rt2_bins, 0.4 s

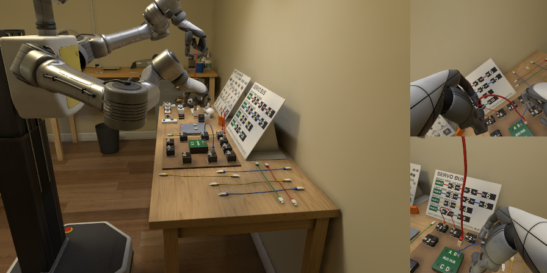R 589 -57 998, 0 43 -90, 100 0 0, 16, tips 16 28 122, 17 74 123, 6 46 80, -11 43 71. L 598 40 1178, 0 1 -100, -100 0 0, 0, tips 18 -39 122, 19 -62 123, 7 -48 68, -11 -47 60. Base. Camera 488 -1171 1285, 12 93 -35, 99 -12 1

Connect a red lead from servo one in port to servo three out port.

0 127 135 125 135 130 120 215 128 128 128 128 128 128 128 128 128 128 128 128 128 128 128 128 128 128 255 128 128 128 128 127 129 128 128 128 128 128 128 128 128 128
